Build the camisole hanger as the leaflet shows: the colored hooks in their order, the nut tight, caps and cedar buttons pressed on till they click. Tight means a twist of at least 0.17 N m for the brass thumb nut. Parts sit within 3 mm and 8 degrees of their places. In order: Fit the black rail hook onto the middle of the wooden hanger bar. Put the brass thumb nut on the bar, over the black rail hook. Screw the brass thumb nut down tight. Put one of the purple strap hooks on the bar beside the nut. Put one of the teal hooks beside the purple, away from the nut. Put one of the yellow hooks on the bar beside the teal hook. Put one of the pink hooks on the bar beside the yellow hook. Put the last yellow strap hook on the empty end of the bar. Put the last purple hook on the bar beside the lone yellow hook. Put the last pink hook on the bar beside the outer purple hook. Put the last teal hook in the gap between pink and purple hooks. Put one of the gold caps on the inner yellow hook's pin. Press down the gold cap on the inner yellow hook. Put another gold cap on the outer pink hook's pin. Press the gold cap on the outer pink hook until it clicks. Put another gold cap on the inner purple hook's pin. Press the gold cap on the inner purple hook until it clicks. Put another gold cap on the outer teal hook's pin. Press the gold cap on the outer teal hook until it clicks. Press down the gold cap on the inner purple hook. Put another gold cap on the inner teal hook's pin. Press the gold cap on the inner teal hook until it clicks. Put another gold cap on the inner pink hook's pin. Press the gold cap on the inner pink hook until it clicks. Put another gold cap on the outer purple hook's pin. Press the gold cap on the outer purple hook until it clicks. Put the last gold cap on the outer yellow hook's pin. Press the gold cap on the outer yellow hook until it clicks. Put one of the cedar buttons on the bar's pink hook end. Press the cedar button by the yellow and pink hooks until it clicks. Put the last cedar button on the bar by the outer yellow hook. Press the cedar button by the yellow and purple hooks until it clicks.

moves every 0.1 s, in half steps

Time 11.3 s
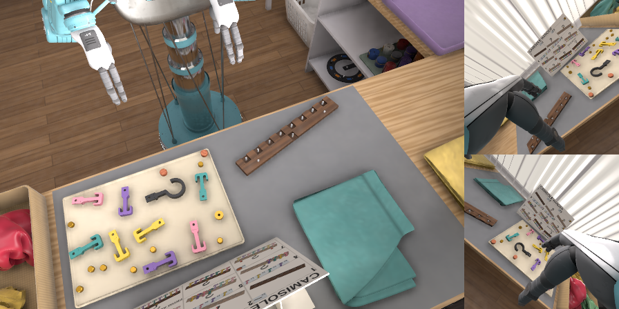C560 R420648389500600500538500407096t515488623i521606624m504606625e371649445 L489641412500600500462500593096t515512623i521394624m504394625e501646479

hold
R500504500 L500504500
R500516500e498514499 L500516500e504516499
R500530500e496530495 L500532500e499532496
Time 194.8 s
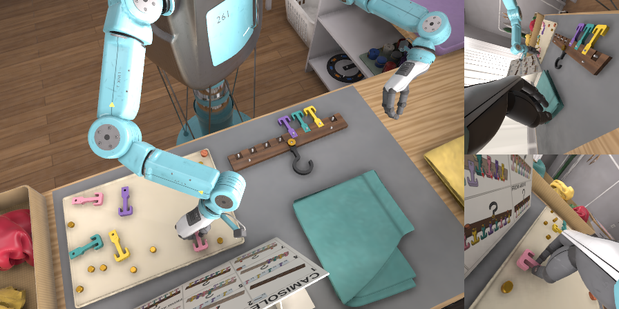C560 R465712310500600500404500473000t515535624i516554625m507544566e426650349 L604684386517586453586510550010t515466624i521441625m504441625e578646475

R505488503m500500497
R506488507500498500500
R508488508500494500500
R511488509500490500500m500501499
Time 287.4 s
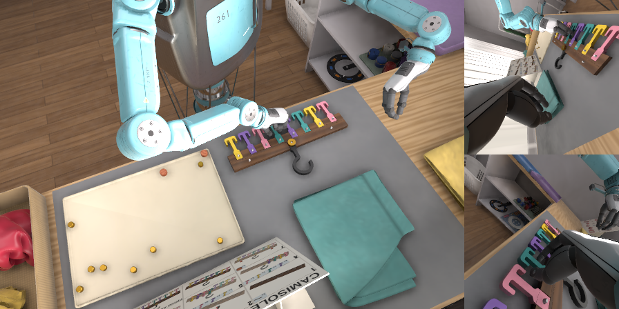C560 R524717394508600501592492538010t516529624i516565626m506543568e445642344 L604684386517586453586510550010t515466624i521441625m504441625e578646475

Rt499498500m500500506
Rm500501504
Rm500501504
hold
hold
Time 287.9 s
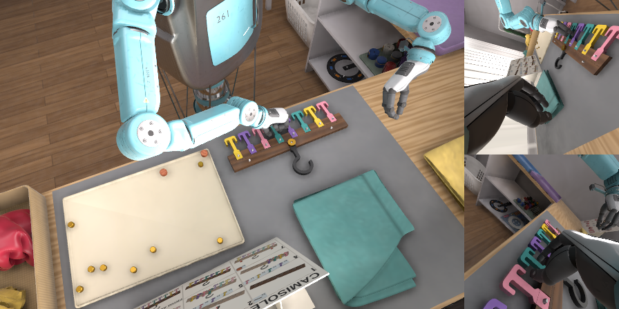C560 R524717395508600501592492538011t515528624i516565626m507543573e445642344 L604684386517586453586510550010t515466624i521441625m504441625e578646475

R500490500
R498482499501500502500
R493474496
R488472493
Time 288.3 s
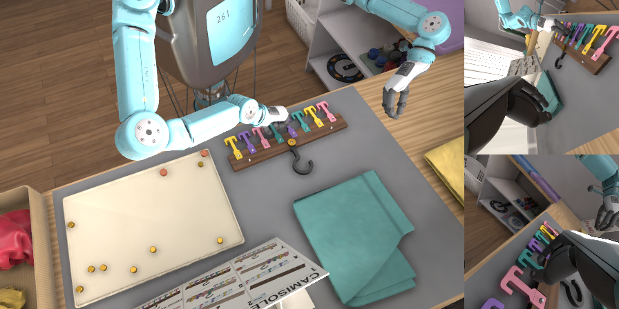C560 R523714394507600502592493538011t515528624i516565626m507543574e444640343 L604684386517586453586510550010t515466624i521441625m504441625e578646475

R478468489
R469468486499500502500e471466487
R457470479
R447472473501500502500
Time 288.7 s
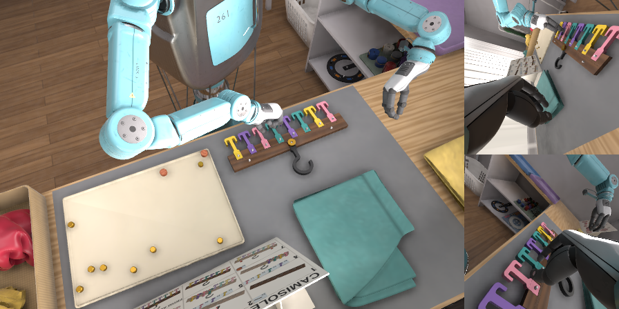C560 R517707391506600501592494538011t515528624i516565626m507543574e438633340 L604684386517586453586510550010t515466624i521441625m504441625e578645475

R433476467501500504500
R425478463
R418482461499500502500
R414488460
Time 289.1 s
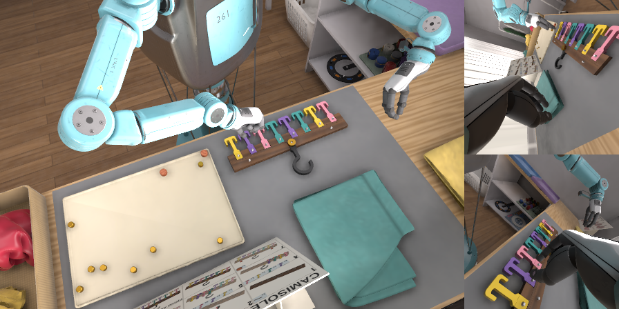C560 R501702383505600501592495538011t515528624i516565626m507543574e420624341 L604684386517586452586510550010t515466624i521441625m504441625e578645475

R411492458501500502500
R413494456501500504500
R415498457499500504500
R423502461
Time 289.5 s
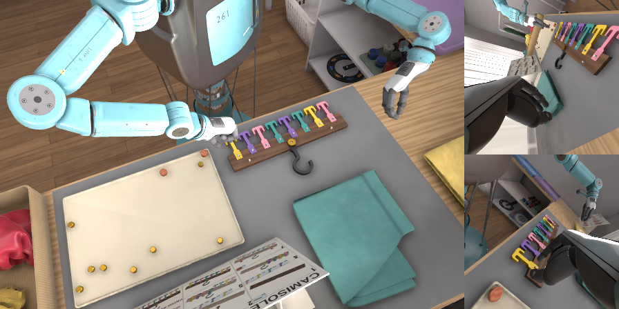C560 R482701374503600501593497538011t515528624i516565626m507543574e399617350 L604684386517586452586510550010t515466624i521441625m504441625e578645475

R433504467
R442504471
R452506476499500504500e464494533
R462506482
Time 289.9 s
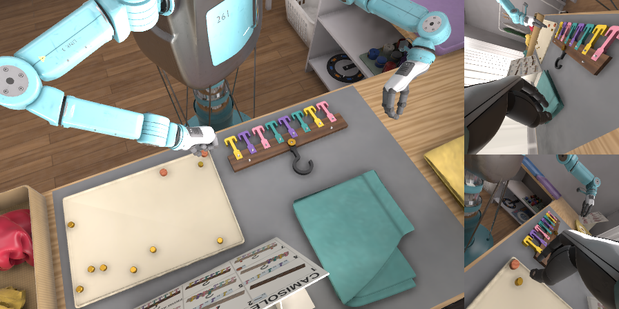C560 R469701368502600500593498538011t515528624i516565626m507543574e388614359 L604684386517586452586510550010t515466624i521441625m504441625e578646475

R473506487
R483506490
R490506494
R495504497501500502500
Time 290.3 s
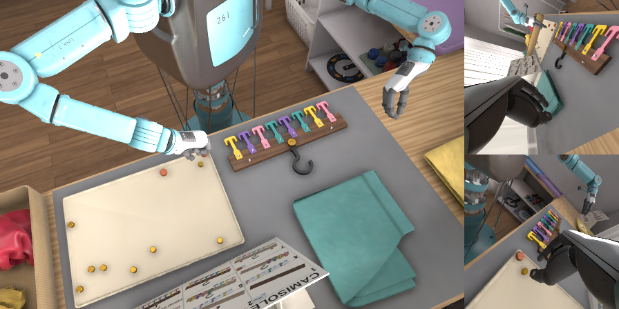C560 R465703366501600500593499538011t515528624i516565626m507543574e385613361 L604684386517586453586510550010t515466624i521441625m504441625e578646475

hold
hold
hold
Rt500499500i499503500m500500501
Rt499491502i500513502m499500509
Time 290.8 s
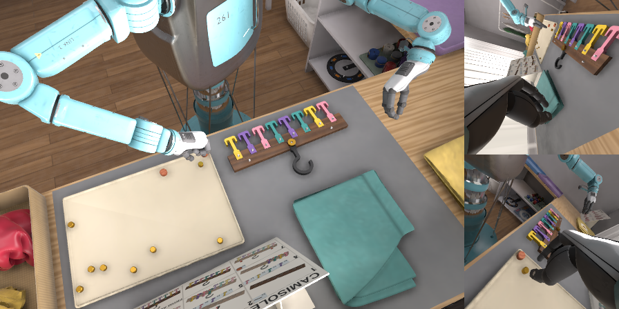C560 R464703366500600500593499538012t515528624i515565626m507543574e385613361 L604684386517586453586510550010t515466624i521441625m504441625e578646475

Rt499476502i501525502m498514535
Rt500467500i505532499m498542547
Rt501469497i507526497m500554539
Ri506516496m502544516
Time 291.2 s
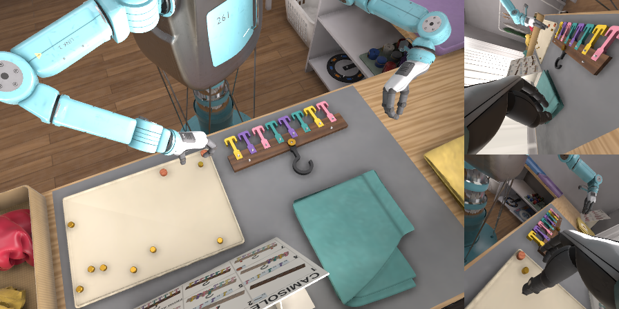C560 R464703366500600500593500538077t515497625i519598626m504578623e385613361 L604684386517586453586510550010t515466624i521441625m504441625e578646475

Ri504507498m502527502
Rt500497499i502503499m501513499
hold
Rt500505501i501496501m500498500
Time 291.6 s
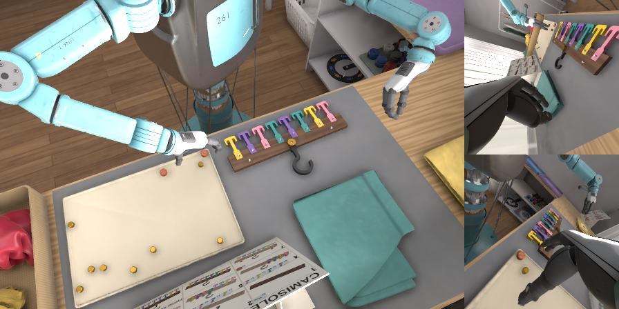C560 R464703366500600500593499538096t515488623i523606624m506605625e385613361 L604684386517586453586510550010t515466624i521441625m504441625e578646475

R500504500t500512503i500492502m500493500
R501508502t500507501i500493501m500496500
R500512500t500505500i500494500m500495500
R500514500t500506499i500493499m500491500
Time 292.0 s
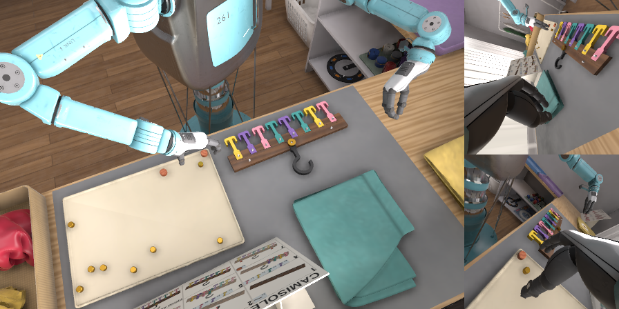C560 R464704366500600500593500538086t515497625i524597626m506600625e386614360 L604684386517586453586510550010t515466624i521441625m504441625e578646475

R500514500t500510500i500489500m500488500
R500516500t500511500i500488500m500488500
R500516500t500511500i500489500m500488500
R500516500t500504500i500498500m500498500
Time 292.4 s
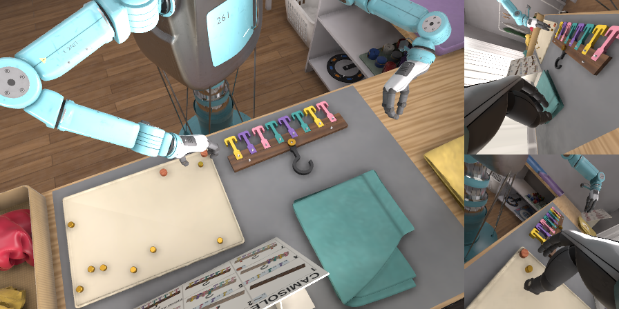C560 R464708366500600500593500538060t515509625i524583625m506585625e388614358 L604684386517586453586510550010t515466624i521441625m504441625e578646475

R500514500t500499500i500499500m500499500
R500512500t500502500i500495500m500496500
R500510500t500509500i500488500m500489500
R500508500t500511500i500488500m500488500
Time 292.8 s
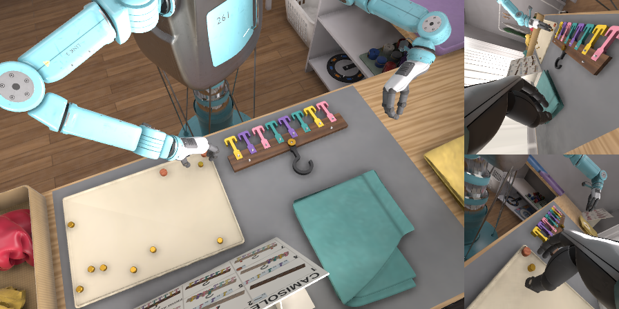C560 R465710366500600500593499538051t516513625i524578625m506579625e390615357 L604684386517586453586510550010t515466624i521441625m504441625e578646475

Rt500511500i500489500m500488500
Rt500510500i500495500m500495500
Rt499503500i500497500m500495500
Rt499504500
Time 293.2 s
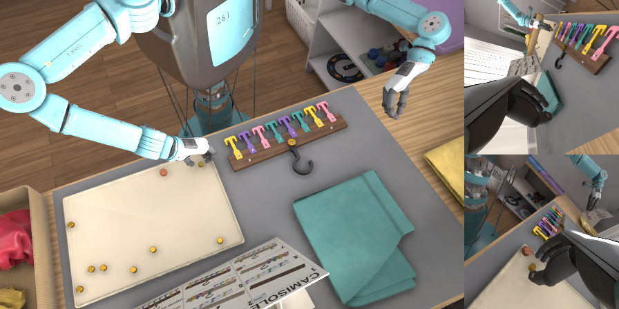C560 R464711366500600500593499538029t515524625i524568625m506569625e390615356 L604684386517586453586510550010t515466624i521441625m504441625e578646475

R500502500t500505498i500496499m500496499
R499506498t500502500i500499500m500499500
R499510498t500501500
R500514500
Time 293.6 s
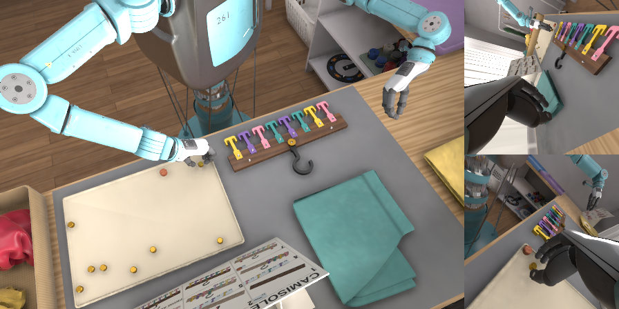C560 R464712366500600500593500538024t515527624i524566625m506566625e391616356 L604684386517586453586510550010t515466624i521441625m504441625e578646475

R498514501
R498514501
R500512500
hold
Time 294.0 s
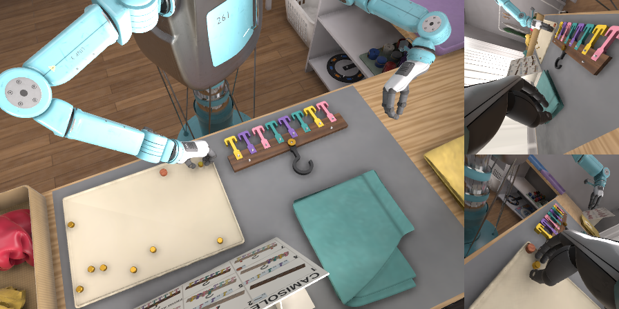C560 R464715366500600500593499538025t515527624i524566625m506566625e392616354 L604684386517586453586510550010t515466624i521441625m504441625e578646475

hold
Rt500502500i500498500m500498500
Rt500505500i500495500m500495500
Rt500505500i500495500
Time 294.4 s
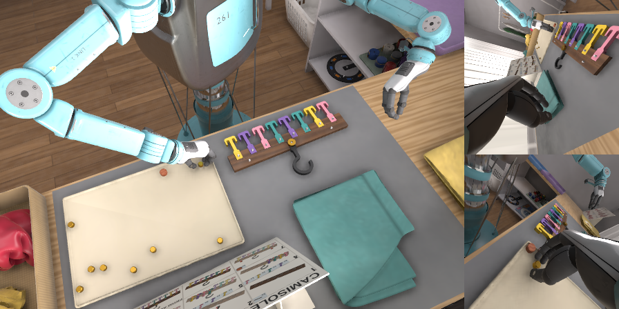C560 R464715366500600500593499538021t515529624i524564625m506565625e393617354 L604684386517586453586510550010t515466624i521441625m504441625e578646475

Rt500505500i500495500m500495500
Rt500505500i500495500m500495500
Rt500504500i500495500m500495500
Rt499500500i500494500m500495500
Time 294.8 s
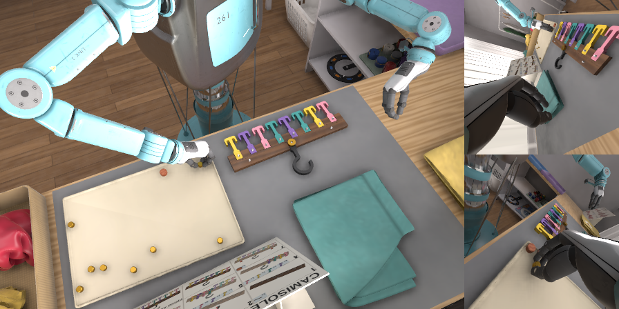C560 R464715366500600500593499538010t515533625i524558626m506559626e393616354 L604684386517586453586510550010t515466624i521441625m504441625e578646475

Rt500506498i499497499m500498499
Rt501514495i499495497m500495497
Rt502522492i498493496m500493495
Rm500492496
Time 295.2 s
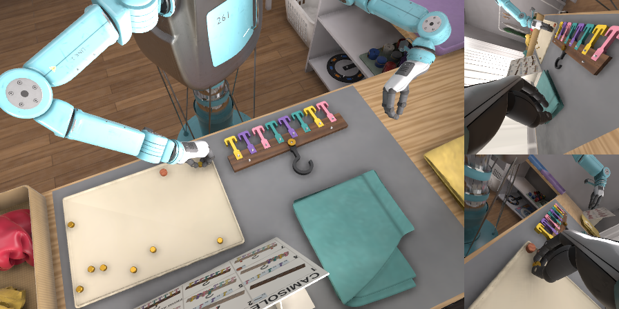C560 R464715366500600500593499538007t515536624i524558625m507558625e392616354 L604684386517586453586510550010t515466624i521441625m504441625e578646475

Ri498491497m499491496
Rt502518494
hold
Rt502517494
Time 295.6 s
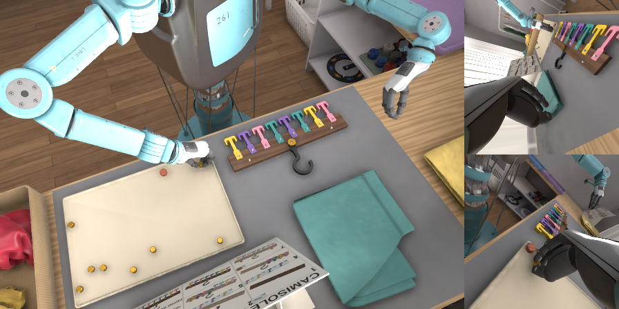C560 R464715366500600500593500538007t515536624i524558625m506558625e393616354 L604684386517586453586510550010t515466624i521441625m504441625e578646475

hold
R500494500
R500486500
R500482500
R502482499
